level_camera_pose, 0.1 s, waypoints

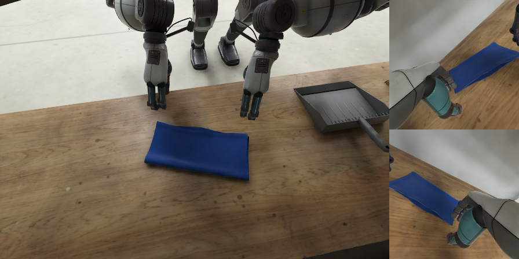R -108 510 468, 0 100 -1, -16 -1 -99, 45, tips 21 25 153, 30 90 155, 6 91 155. L 161 510 432, 0 100 -1, 16 1 99, 47, tips 21 -25 153, 30 -92 155, 6 -92 154. Camera 607, -1 83 55, 100 1 0
R473628367500600499484499401045t500500500i500500500m500500500 L540627358500600499516501599047t500500500i500500500m500500500

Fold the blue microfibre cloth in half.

R474617369500600500484500401078t500483500i500518500m500517500 L541617360500600500516500599078t500516500i500484500m500484500
